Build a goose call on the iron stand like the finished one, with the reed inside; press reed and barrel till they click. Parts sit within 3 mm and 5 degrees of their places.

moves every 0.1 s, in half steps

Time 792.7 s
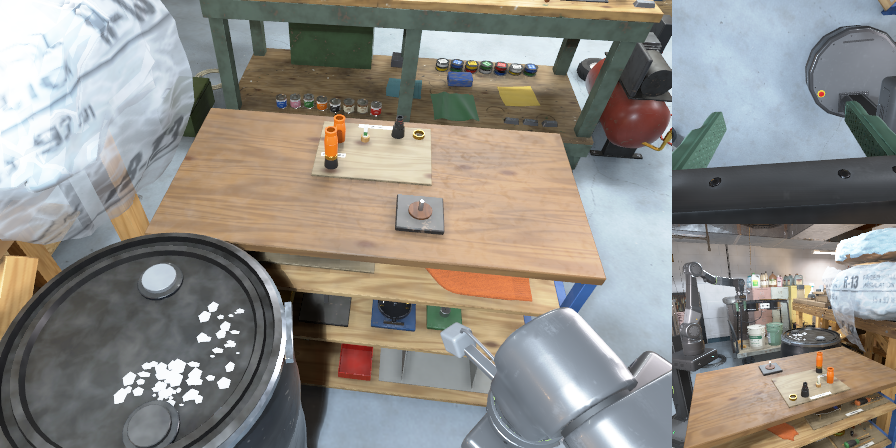C548 R545646292500600500574500568110e632563315

R502498501
B502502498
R501500503 B506507492
B511514485
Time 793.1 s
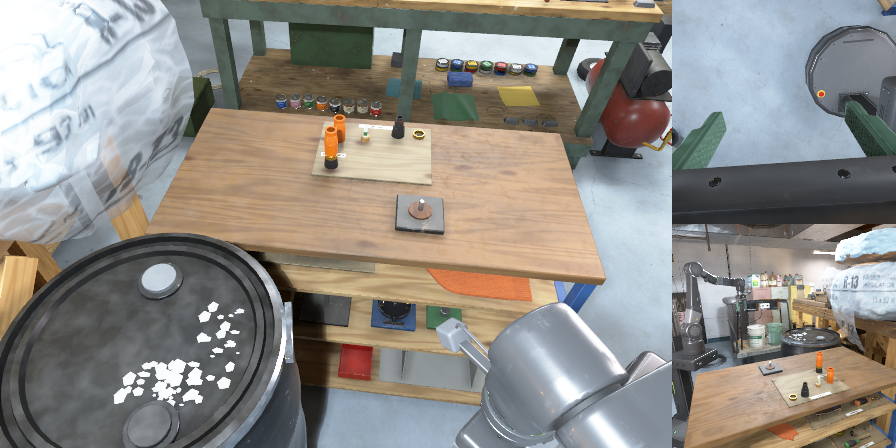C548 R543645294500600500575500566110e631563315

B517522478
B523529471
B528534464
B533539458
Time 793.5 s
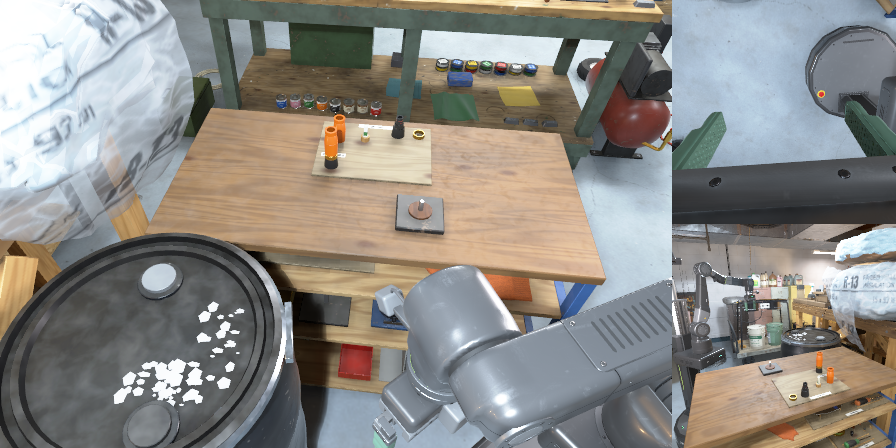C548 R527646303500600500580500560110e616563317

B537544453
B540547449
B542549446
B544551445
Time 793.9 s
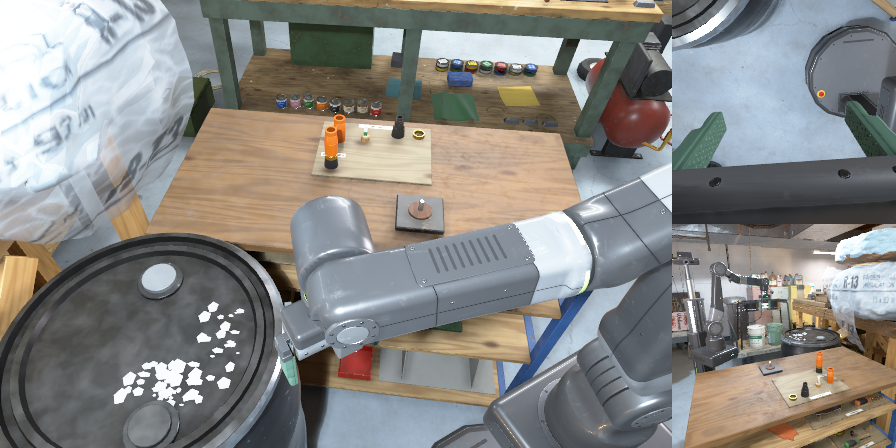C548 R497646326500600500589500545110e590563324

B545553444
B545553444
B544551444
B542549447
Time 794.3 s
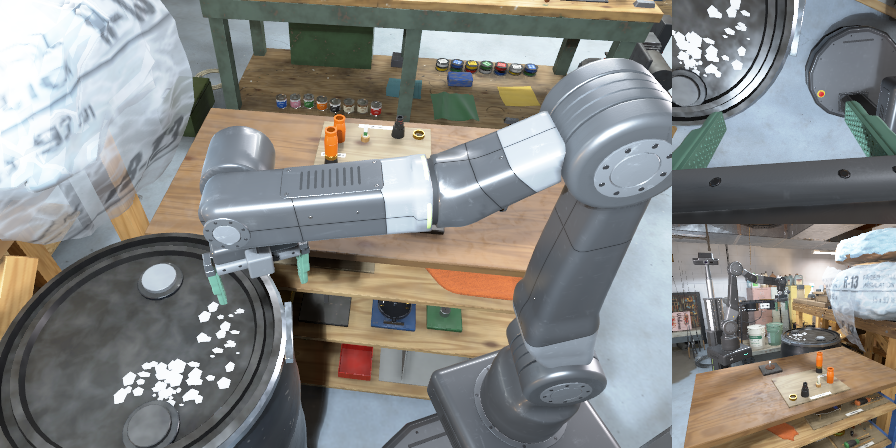C548 R472646355500600500595500530110e563563336

B539546450
B535542454
B531538459
B527533465
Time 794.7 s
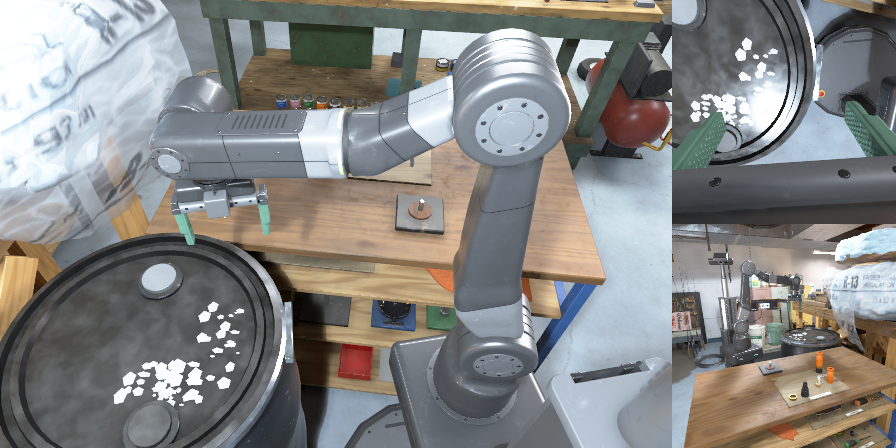C548 R456646379500600500599500517110e543563349

B522527472
B516520479
B510513486
B505506494
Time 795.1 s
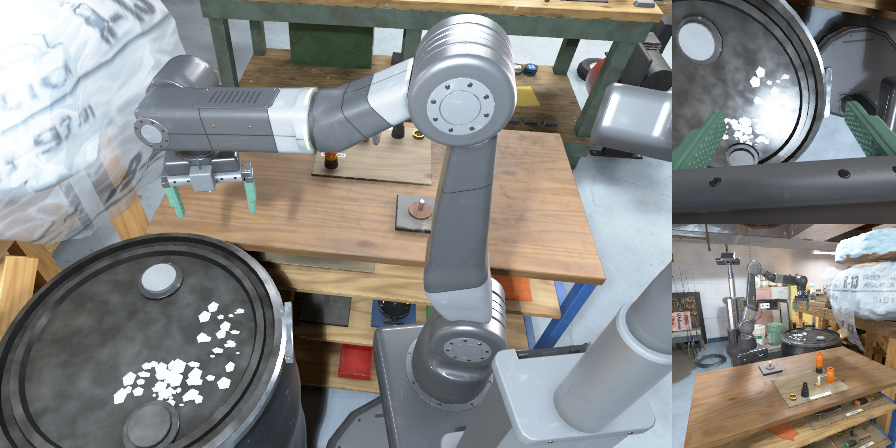C548 R450646391500600500599500511110e534563357

R504498497
hold
hold
hold
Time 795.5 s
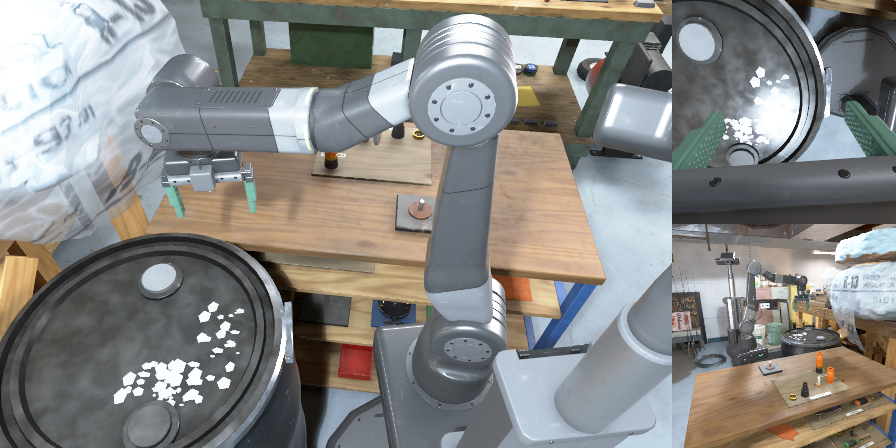C548 R450646390500600500599500511110e534563357

hold
hold
R519506526500500500460
R534514554500500500460
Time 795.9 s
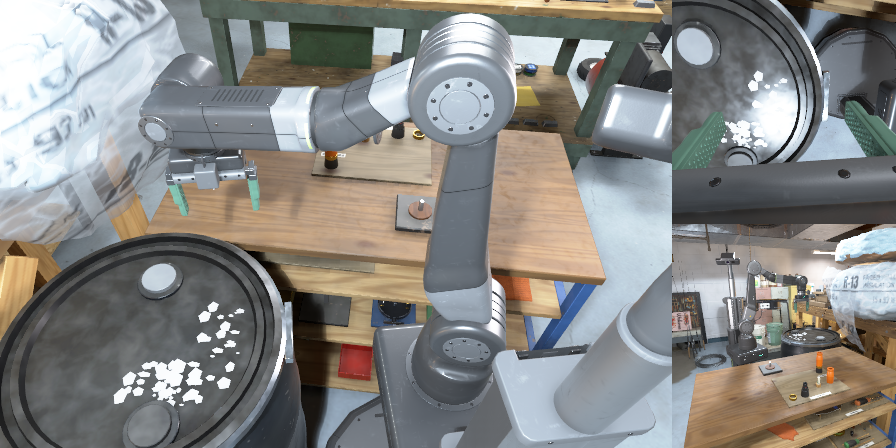C548 R452647394500600500599500511110e534563358

R547522575500500500460
R552526586500500500460
R556526593500500500461
R558526593
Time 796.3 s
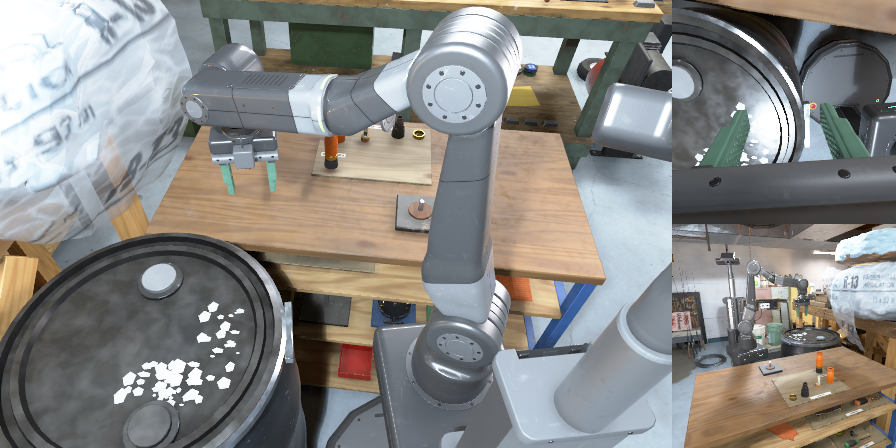C548 R464652413500600499599500511054e535563362

R559526592
R558526589
R558526589
R559526590
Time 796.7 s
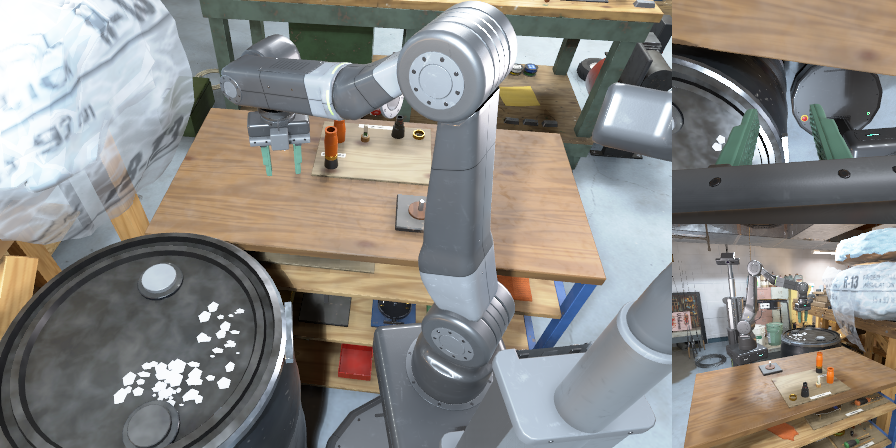C548 R476658432500600499599500511046e534564368

R559526592
R557526591
R557526591
R557524591
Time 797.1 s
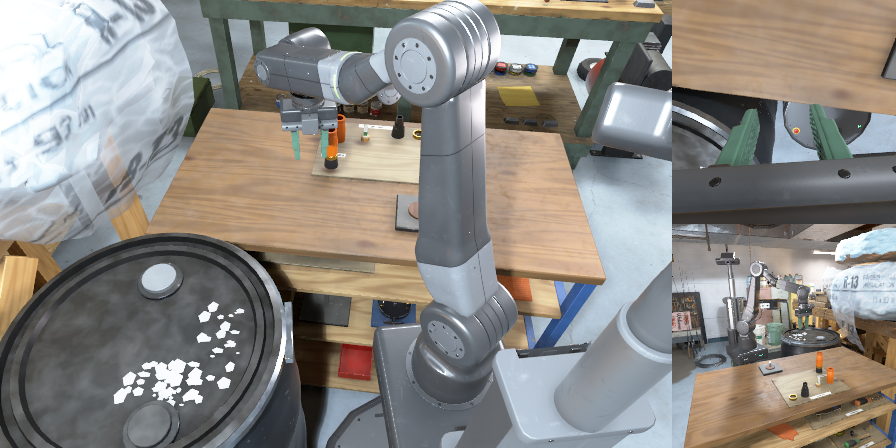C548 R488664452500600499599500511046e532567379

R557526591
R557526591
R558524589
R557522586
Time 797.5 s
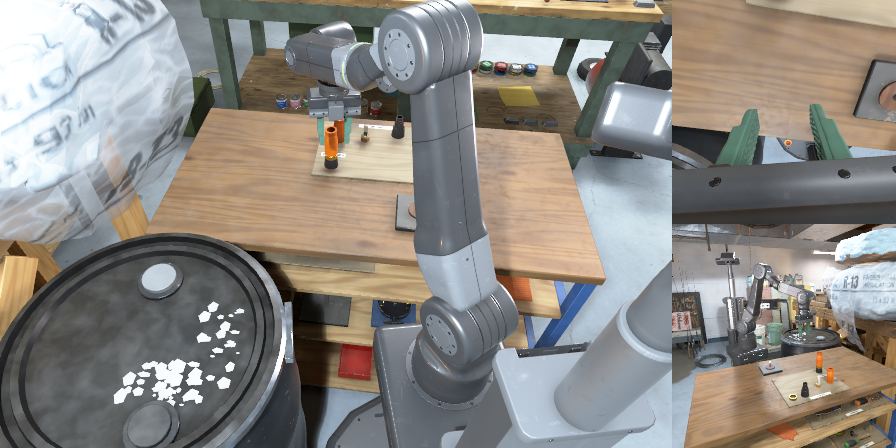C548 R501670472500600499599500511046e531571392

R556524588
R555526590
R553526589
R554526587
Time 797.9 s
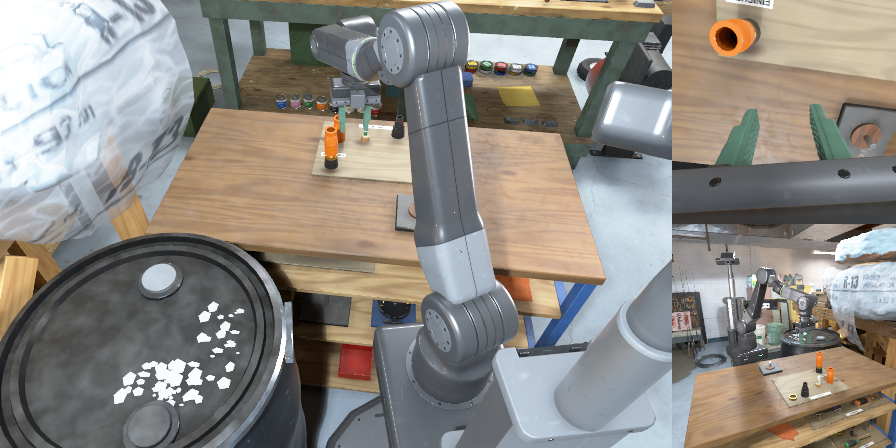C548 R511675489500600499599500511046e531579407

R557526586
R556528588
R556528588
R558528589
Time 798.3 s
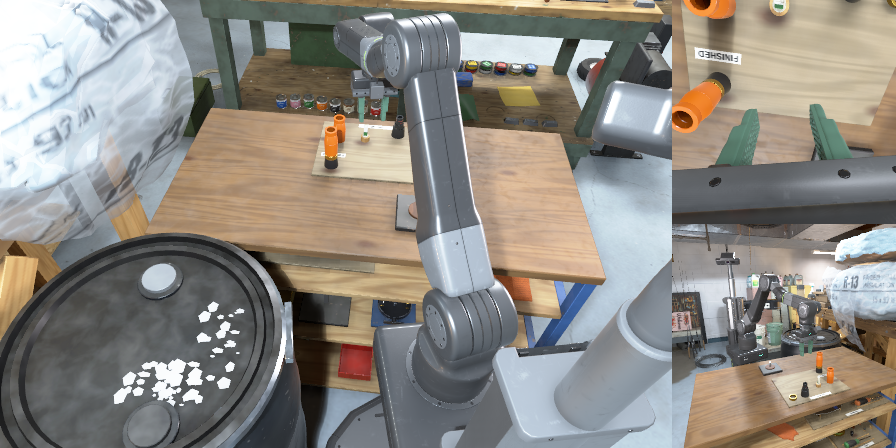C548 R525682511500600499599500511046e534590423

R558526589
R554526587
R552524586
R550524581
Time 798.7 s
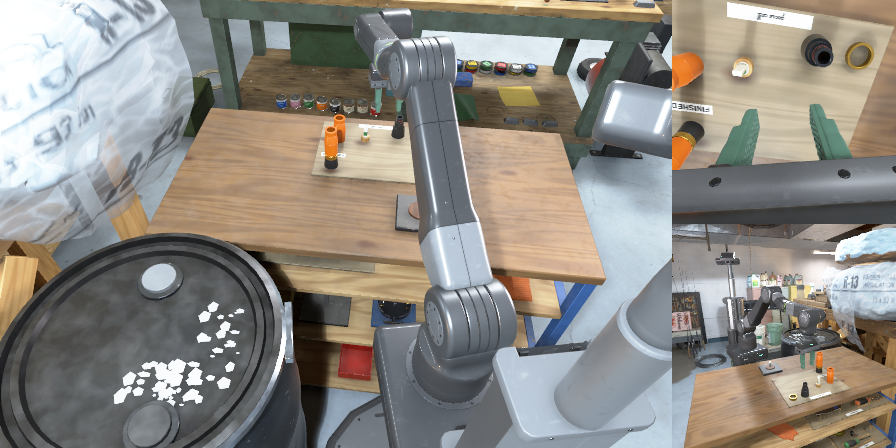C548 R537688531500600499599500511046e538606439

R541518563
R526512543502500501500
R513504519
R505500504
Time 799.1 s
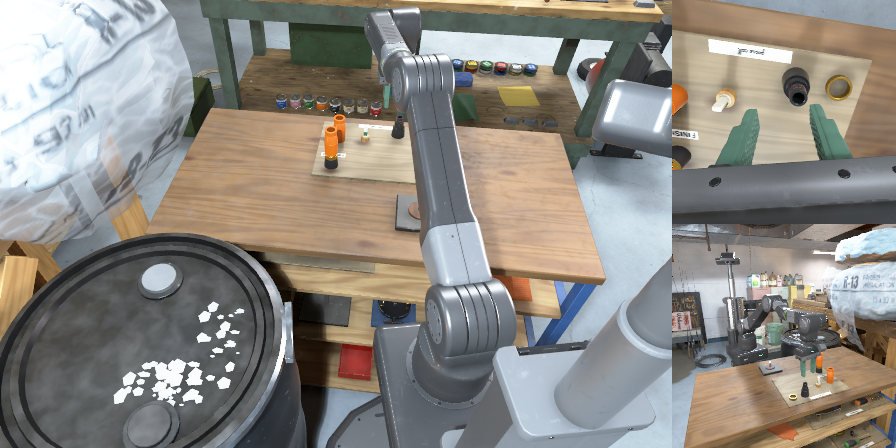C548 R542691539500600500599500511046e541618447

hold
hold
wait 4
R499496497
hold
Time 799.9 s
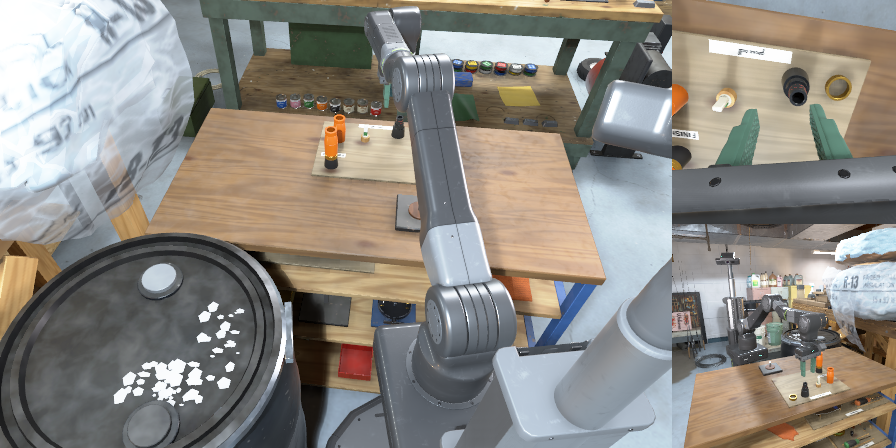C548 R542690539500600500599500511046e541618447

hold
hold
R512522499
R521544499
R522556499
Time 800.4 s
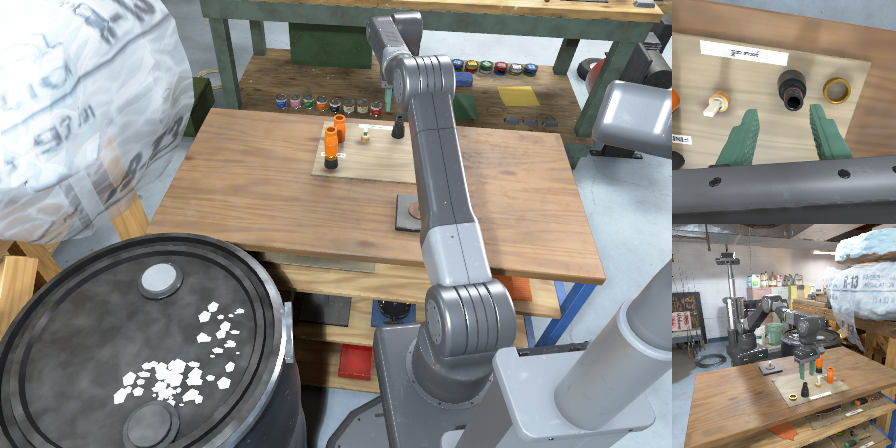C548 R544695539500600500599500511046e542619448

R516554499
R508544497
R502530496
R499514497
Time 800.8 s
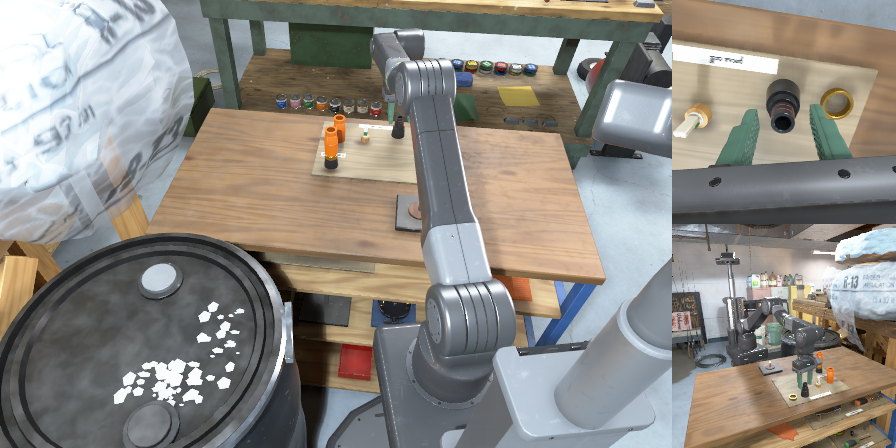C548 R546705539500600500599500511046e543622449

hold
hold
R499498497500500500460
R499498497500500500460
R501498498500500500460
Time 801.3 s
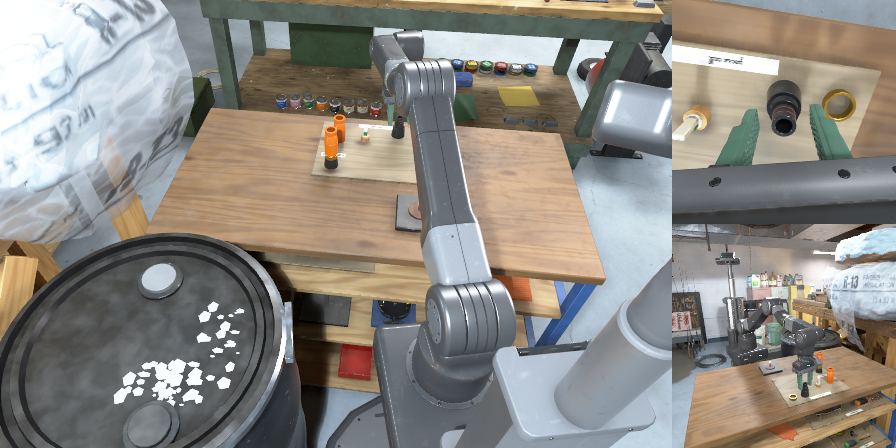C548 R546705539500600500599500511036e542622449

R501498498
R501498498500500500475
hold
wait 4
R502472496
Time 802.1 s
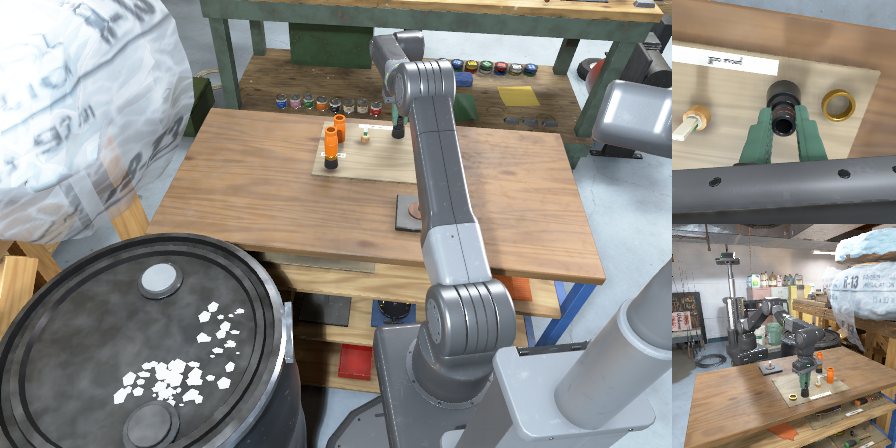C548 R546705539500600499599500511020e543622449

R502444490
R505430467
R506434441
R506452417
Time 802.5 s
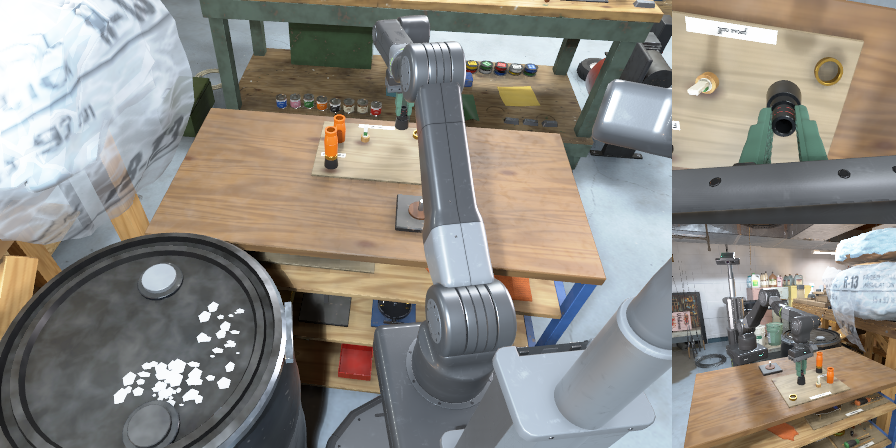C548 R547693532500600500599500511020e543610443

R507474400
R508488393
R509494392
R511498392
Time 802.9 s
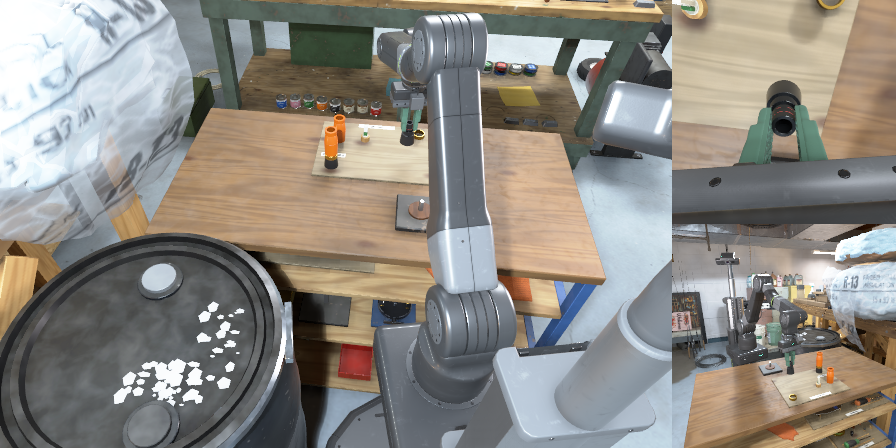C548 R549690510500600500599500511020e545590426

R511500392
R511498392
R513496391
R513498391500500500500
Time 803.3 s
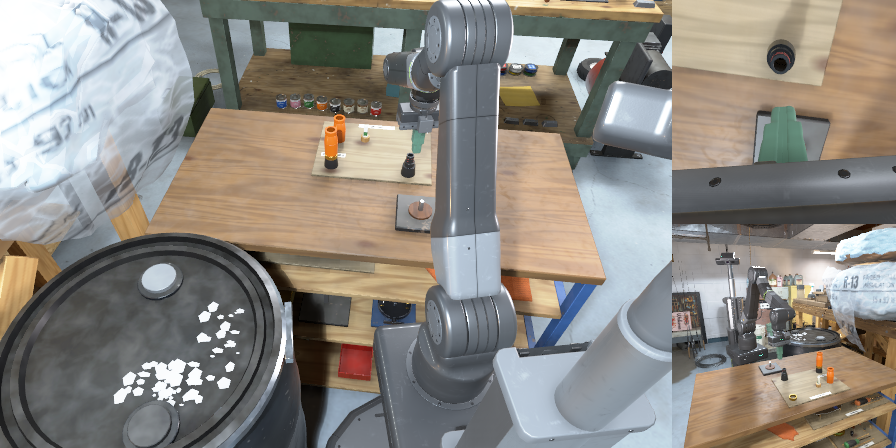C548 R551689484500600500599500511000e547578410

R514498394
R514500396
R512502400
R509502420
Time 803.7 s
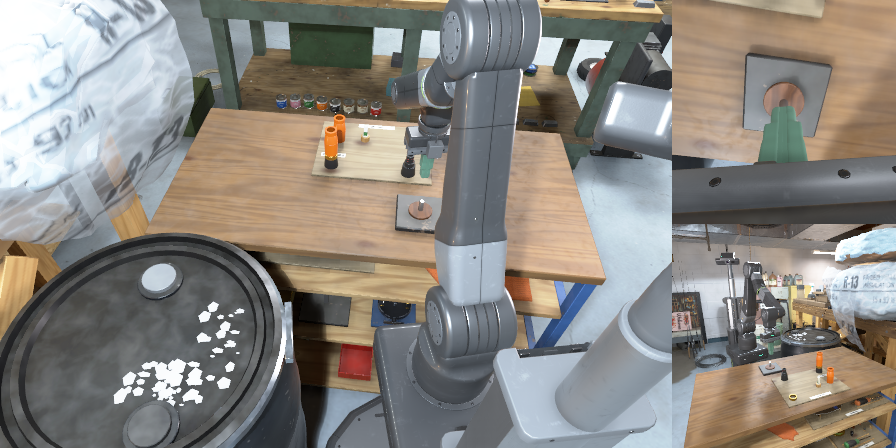C548 R554690462500600501599500511000e549569395

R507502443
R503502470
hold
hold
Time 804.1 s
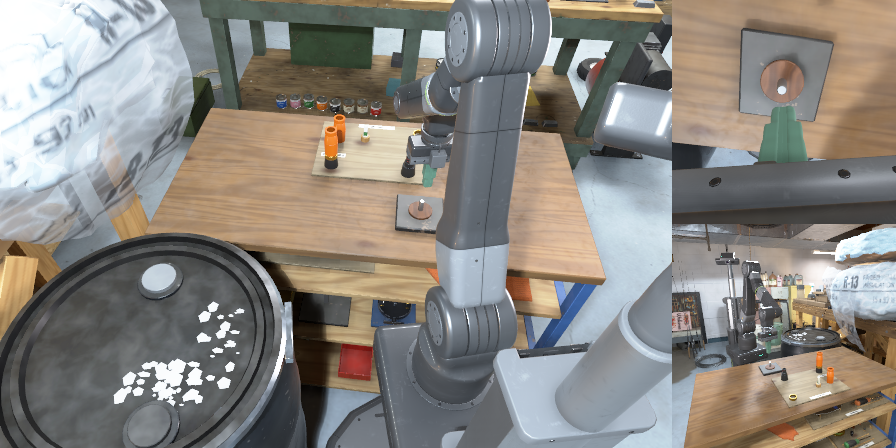C548 R554690457500600500599500511000e550567390

hold
R498502523500500500540
R494504550500500500540
R490508573500500500540
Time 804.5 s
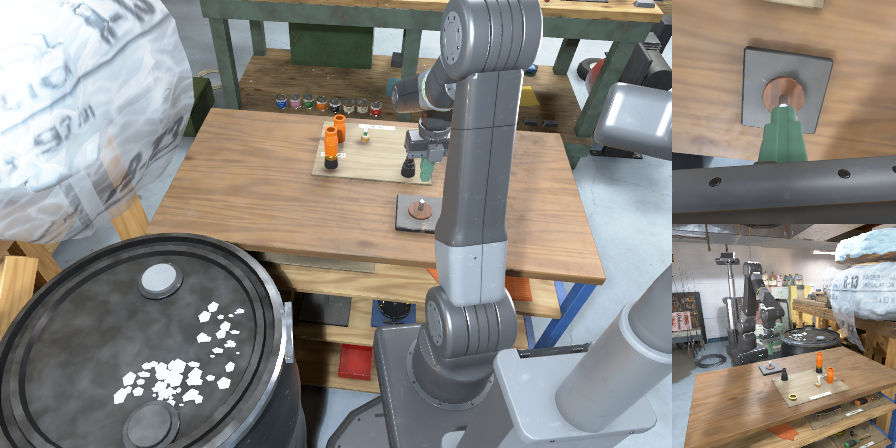C548 R554691462500600500599500511000e549569394

R489510585500500500540
R491510591500500500540
R491510589500500500525
R492508583
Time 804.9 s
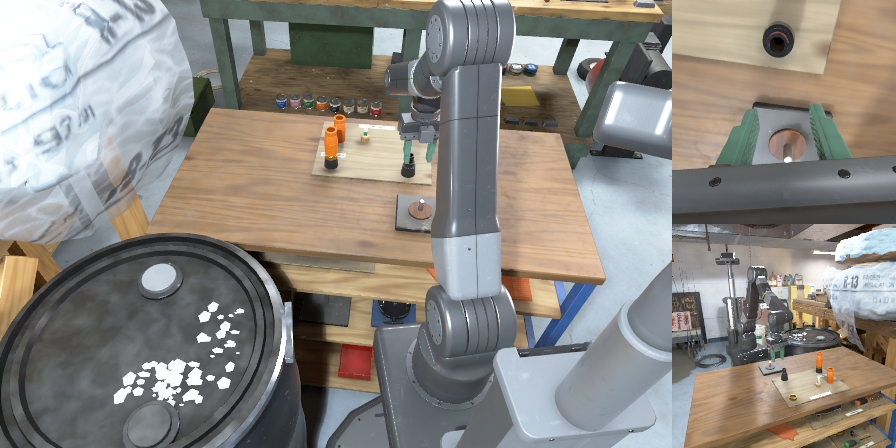C548 R551693484500600499599500511046e547577409

R492506574
R492504558
R494502541
R497500521
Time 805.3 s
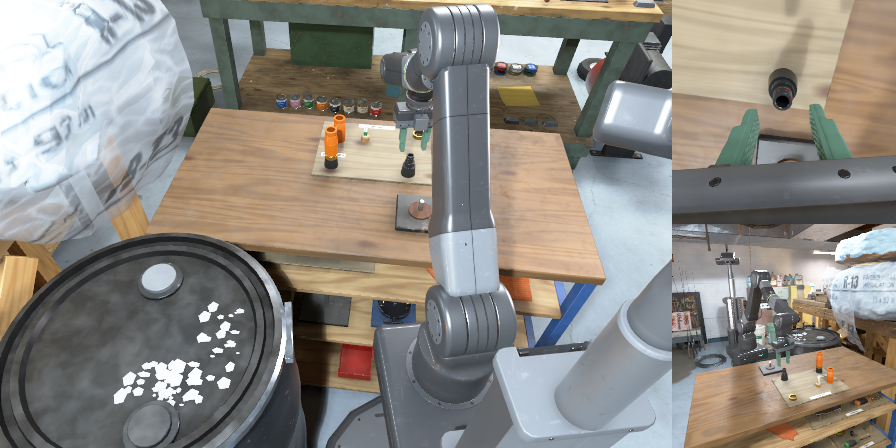C548 R550695496500600499599500511046e546584419

R500498504
hold
hold
R499526497
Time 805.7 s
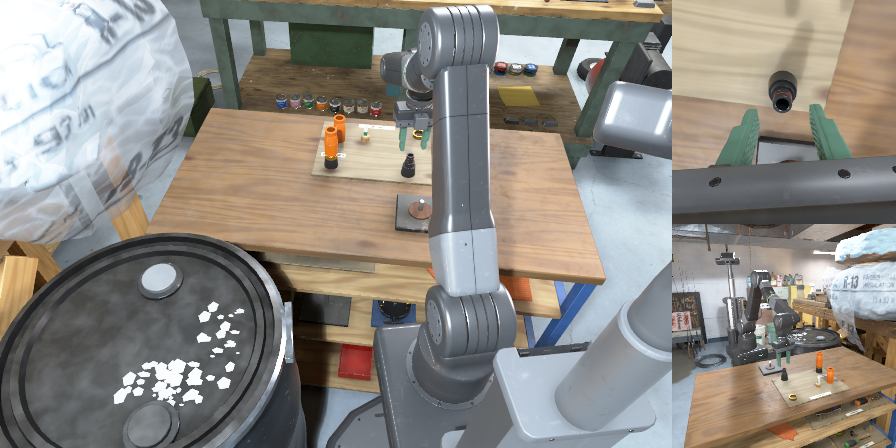C548 R550694496500600500599500511046e546584419

R499552497
R499552497
R499534497
R499516497
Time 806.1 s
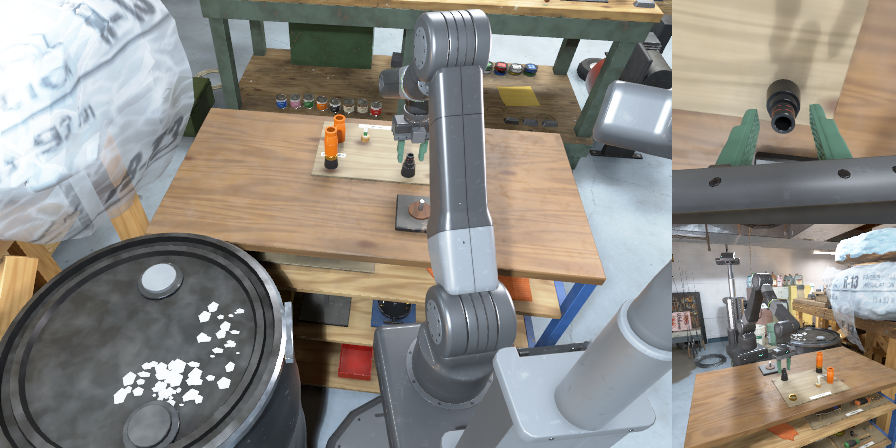C548 R550704496500600500599500511046e545588423

hold
hold
hold
R501498498501500498460
R501498498501500498460
